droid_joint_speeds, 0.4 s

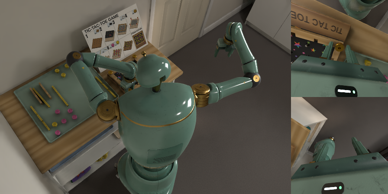R joints 82 88 -39 103 -154 160 -44, 405 -510 204, 0 0 -100, -17 -99 0, 75. L joints 125 26 -109 135 120 -84 -16, 355 83 58, 0 0 -100, -58 82 0, 40. Torso joints 191. Base. Camera -499 257 1386, 50 -17 -85, -23 -97 5

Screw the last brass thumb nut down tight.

[0.00, 0.00, 0.00, 0.00, 0.00, 0.00, 0.00, 0.32, 0.02, -0.01, -0.02, 0.00, 0.00, 0.03, 0.15, 0.63, 0.000, 0.000, 0.000, 0.000]
